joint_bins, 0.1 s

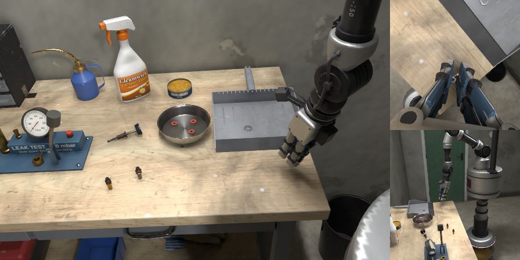R joints -12 53 125 154 16 3, 438 120 73, 24 18 -95, 59 -81 0, 13. Torso joints 255. Camera -144 309 657, 76 4 -65, 0 -100 -7

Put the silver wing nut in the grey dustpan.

131 128 124 109 128 147 0 128
